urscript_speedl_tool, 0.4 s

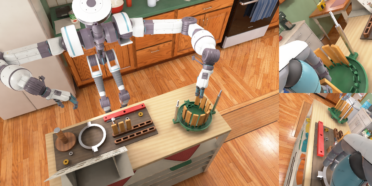R -520 1048 763, 0 100 0, 100 0 0, 60, tips 21 18 153, 30 98 155, 6 98 154. L 325 1052 831, 0 100 -3, 30 3 95, 7, tips 21 -44 153, 29 -70 155, 5 -73 154. Base. Camera 1252, -4 78 63, 100 6 0

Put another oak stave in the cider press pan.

speedl(in_tool([0.000, 0.000, 0.000, 0.00, 0.00, 0.00]), a=5) # right
rq_move(127) # right
set_thumb([0.000, 0.000, 0.000]) # right
set_index([0.000, 0.000, 0.000]) # right
set_middle([0.000, 0.000, 0.000]) # right
speedl(in_tool([0.003, -0.001, 0.005, 0.00, 0.01, -0.19]), a=5) # left
rq_move(255) # left
set_thumb([0.000, 0.000, 0.000]) # left
set_index([0.000, 0.000, 0.000]) # left
set_middle([0.000, 0.000, 0.000]) # left
set_base([0.000, 0.000, 0.000])
